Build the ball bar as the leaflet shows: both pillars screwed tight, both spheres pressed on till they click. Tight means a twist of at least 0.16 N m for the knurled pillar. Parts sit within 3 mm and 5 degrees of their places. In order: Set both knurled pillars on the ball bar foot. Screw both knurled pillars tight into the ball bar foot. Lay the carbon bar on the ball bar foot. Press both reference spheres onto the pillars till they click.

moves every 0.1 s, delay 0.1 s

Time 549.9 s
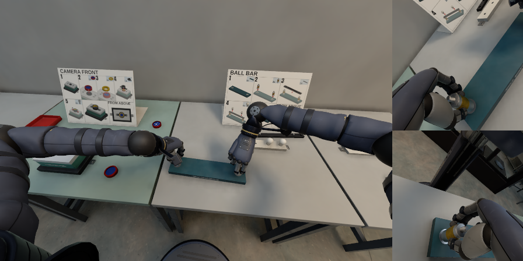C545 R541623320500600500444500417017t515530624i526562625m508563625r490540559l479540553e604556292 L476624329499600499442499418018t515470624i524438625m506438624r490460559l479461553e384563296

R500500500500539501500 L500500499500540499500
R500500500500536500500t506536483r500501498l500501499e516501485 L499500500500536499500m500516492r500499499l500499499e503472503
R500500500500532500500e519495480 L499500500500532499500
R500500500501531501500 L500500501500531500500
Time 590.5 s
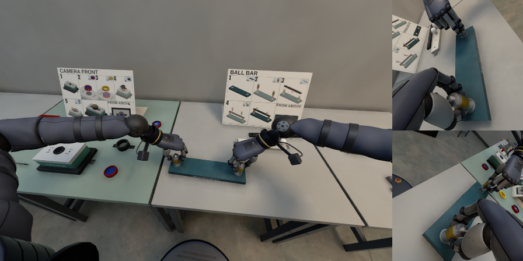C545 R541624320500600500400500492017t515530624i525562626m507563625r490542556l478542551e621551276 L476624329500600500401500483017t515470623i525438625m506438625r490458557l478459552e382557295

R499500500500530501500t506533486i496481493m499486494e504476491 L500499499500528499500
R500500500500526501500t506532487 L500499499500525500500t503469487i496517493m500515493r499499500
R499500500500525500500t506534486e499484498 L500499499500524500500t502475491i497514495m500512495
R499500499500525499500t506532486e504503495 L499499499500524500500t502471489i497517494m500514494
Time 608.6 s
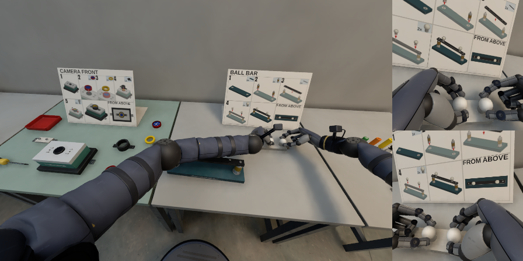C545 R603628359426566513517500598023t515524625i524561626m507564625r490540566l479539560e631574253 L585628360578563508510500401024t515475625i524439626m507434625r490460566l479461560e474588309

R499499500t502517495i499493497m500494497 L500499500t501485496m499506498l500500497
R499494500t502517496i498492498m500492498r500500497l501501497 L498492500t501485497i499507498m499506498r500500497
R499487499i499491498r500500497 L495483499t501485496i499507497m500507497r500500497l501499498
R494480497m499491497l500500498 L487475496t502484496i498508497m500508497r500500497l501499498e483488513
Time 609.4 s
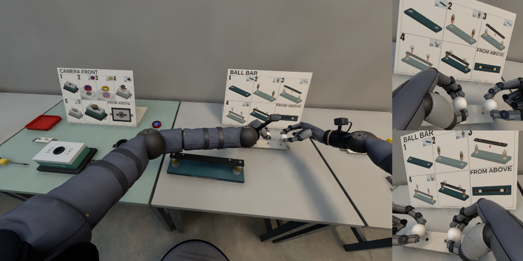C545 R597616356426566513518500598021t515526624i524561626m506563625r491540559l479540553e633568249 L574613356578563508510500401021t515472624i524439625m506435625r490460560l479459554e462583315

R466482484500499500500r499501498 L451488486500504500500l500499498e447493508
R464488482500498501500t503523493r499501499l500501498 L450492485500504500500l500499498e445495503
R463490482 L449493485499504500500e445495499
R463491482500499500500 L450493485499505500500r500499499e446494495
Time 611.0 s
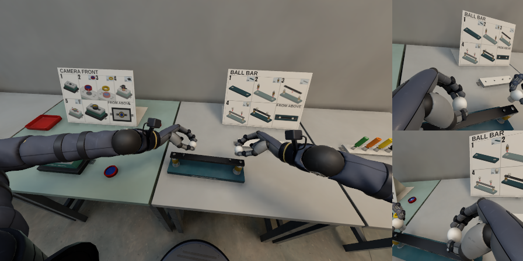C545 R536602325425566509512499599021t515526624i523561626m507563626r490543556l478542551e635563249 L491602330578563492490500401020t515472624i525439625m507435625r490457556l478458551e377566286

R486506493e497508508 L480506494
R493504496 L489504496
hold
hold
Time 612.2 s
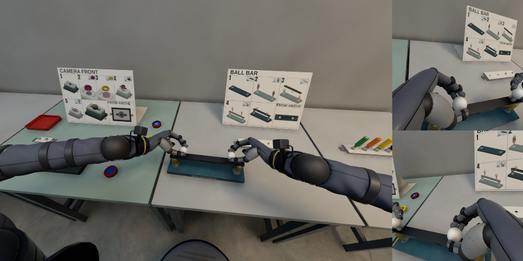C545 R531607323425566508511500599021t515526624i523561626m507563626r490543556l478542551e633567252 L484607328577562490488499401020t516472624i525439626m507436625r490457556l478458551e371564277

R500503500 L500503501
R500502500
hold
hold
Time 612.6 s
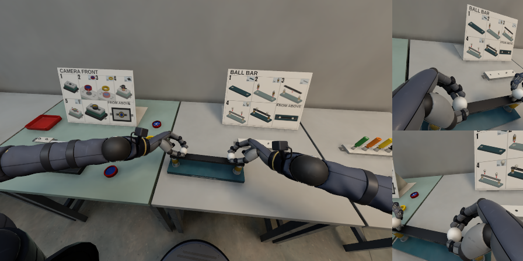C545 R531608323425566508511500599021t516526624i523561626m507563626r490543556l478542551e633568252 L484608328577563490488499401020t516472624i525439626m507436625r490457556l478458551e371565277

Rt503527491i498487495m499487494 L501501500t503474491i497513495m499512495
R500502500t505538484i497481492m499482491l500500501 L501502500t505463484i496519492m499517492
R500503500t505539483 L500503500t505462483m499518492
R500505500i497481492m498482491 L500505500t504461482i496520491m499519491
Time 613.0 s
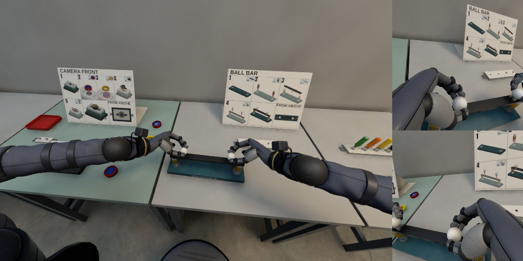C545 R531608323425566509511500599020t517527624i524561626m508562625r490543556l478542551e633568253 L484608328578562490488499401019t517472624i525439625m507436625r490457556l478458551e371565278

R500507500 L500507500
R500509500 L500509500
R501511501 L500511501499499501500
R501513501t501537483i496479491 L501513501
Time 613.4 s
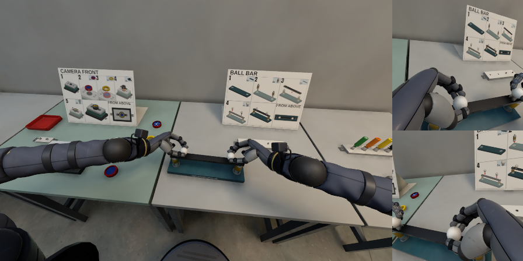C545 R531609323425565509511499599019t518527624i525562626m505562625r490543556l478542551e633569253 L484609328578562491488500401019t519471624i525439625m508436625r490457556l478458551e371566278

hold
L501511501
R499506502 L501508501
R499502502 L501504501
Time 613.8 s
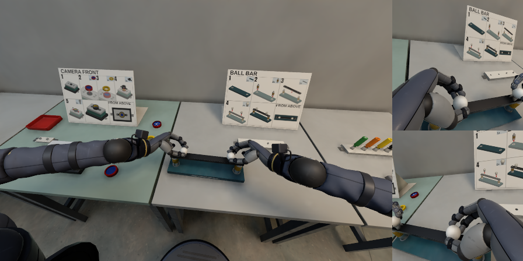C545 R531609323425565509511499599017t521528624i528562626m504559624r490543556l478542551e633569253 L484609329578562491488501401019t519471624i525439625m508436625r490457556l478458551e371566278

R499498502 L501500501
R499494502t500537484i493480492 L501497501i495520492m497519492
R499492502 L501494500e500493502
R499491501 L500493500
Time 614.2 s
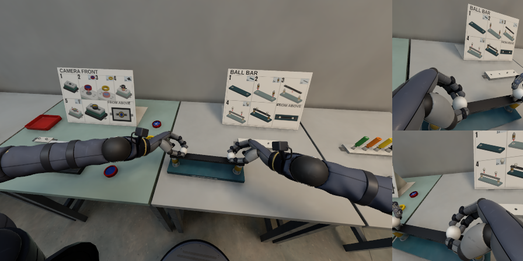C545 R531608322425566508512501599018t520528624i527562626m504560624r490543556l478542551e633568252 L484608328577563491489499401019t517471624i524439625m506436625r490457556l478458551e371565277

L500495500
hold
hold
R500501501 L500502500
R500504501 L500505500
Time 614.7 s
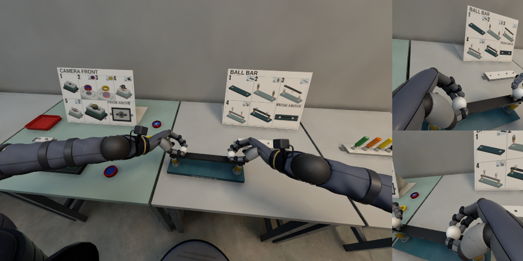C545 R531606322425566508512501599018t520528624i527562626m504560624r490543556l478542551e633567252 L484606328577563491489499401019t516471624i523439625m505436625r490457556l478458551e371563277

R500505501 L500506500
R500504501 L500504500
R500503501 L500503500
hold
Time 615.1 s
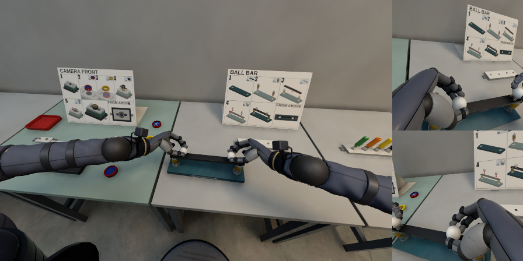C545 R531608323425566508511501599018t520528624i527562626m504560624r490543556l478542551e633568252 L484608328577563491489499401019t516471624i523439625m505436625r490457556l478458551e371564278

hold
hold
R501498501t500520494i497489497m501492497 L498501501t502479494i499511497m501510496
R503496501t500499500i500499500m500499500 L496499501t500501500i500501500m500501500
R507493500t500499500i500501500m500501500 L492495502t500501500i500499500m500499500
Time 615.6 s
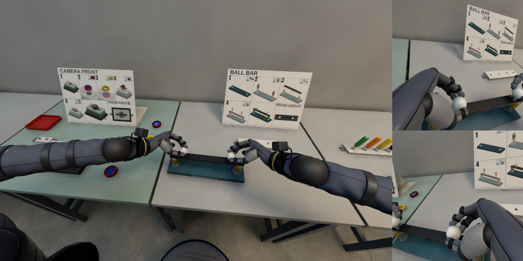C545 R531608322425566508511501599018t520528624i527563626m504560625r490543556l478542551e633568252 L484608328577563491488499401019t517471624i523438626m505436625r490457556l478458551e371564278

R514488499t500498499i500503499m500503499 L486490502t499502500i499497500m499497500
R522481496t500498500i500504500m500505500 L476483502t499502499i499496499m499496499
R529476494t498492500i499511500m500511501r500498503l501498502 L470477503t499507500i500491500m500492500r500501502l500501501
R534473492t497485500i499517500m501518501r500499503l500499502 L465473502501500501500t499513500i500484500m501485500r501503503l500500503
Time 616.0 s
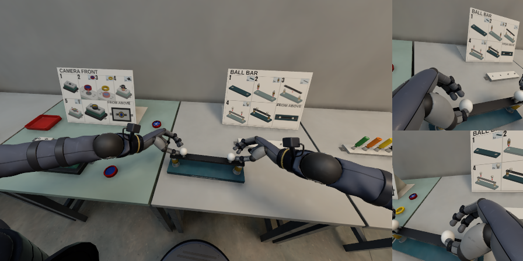C545 R537603322425566508512500599024t520525624i527565625m504563624r490543556l478542551e635563246 L478604328577563491489499401025t516474624i523436626m505433625r490457556l478458551e368560272

R536472491t496485500i498516499m502518500r500498506l501498505 L462471501501500502500t499515500i501483500m501484500r500501505l500501503
R536474490500500500500t497490500m502512500 L464473500m501490500r500501503l501502506
R533477491i498504500 L467476500500501501500m501496500r500499505
R524483493t499499500r500500502l500500502 L476482499i500498500r500501505l500500503
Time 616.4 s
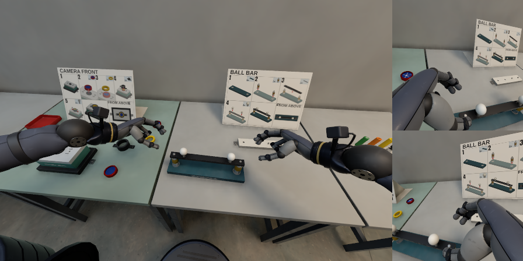C545 R553591319425566509512500599058t516510624i525583625m506582625r490541562l479539556e638556229 L462592329576564492490500401057t515489624i524418625m506417625r490459560l478460555e363555256

R515489496r500500502 L484488500500501501500l500500502
R507495499r500500502l500500502 L492495501r500500502
Rr500500502 Lr500500501
R500500500l500500502
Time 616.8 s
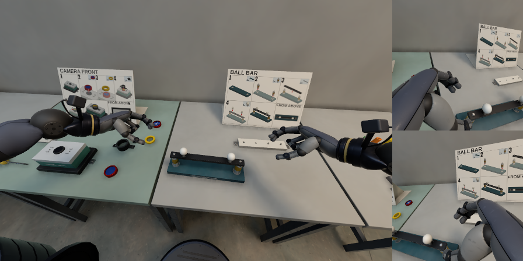C545 R560586317425566509512500599060t516509624i524584626m506584625r490541564l478539558e638554221 L454586329575565491488500401060t515491624i524416625m506416625r490460565l478461559e362554249

Rr500499501
R500500500501500500500r500499501
Rl501500500
hold
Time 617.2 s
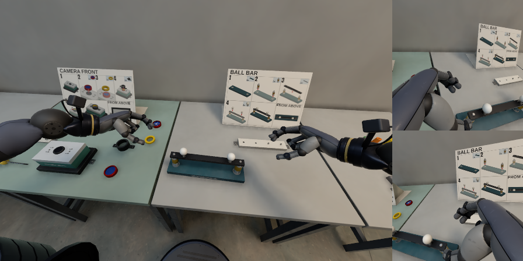C545 R561586317425566509512500599060t516509624i524584626m506584625r490540566l478539560e638554221 L454586329575565491488500401060t515491624i524416625m506416625r490460566l478461559e362554249

hold
hold
hold
hold
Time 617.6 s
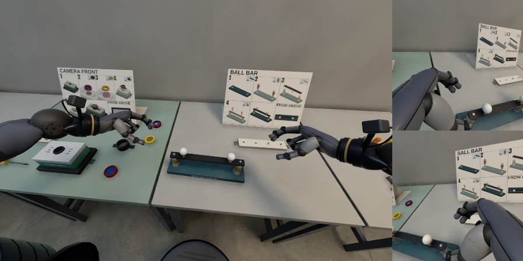C545 R561586317425566509512499599060t516509624i524584626m506584625r490540566l479539560e638554220 L454586329575565491488500401060t515491624i524416625m506416625r490460566l478461559e362554249

hold
hold
hold
hold
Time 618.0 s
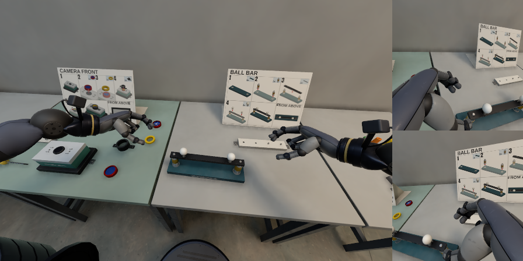C545 R561586317425566509512499599060t516509624i524584626m506584625r490540566l479539560e638554221 L454586329575565491488500401060t515491624i524416625m506416625r490460566l478461559e362554249

done
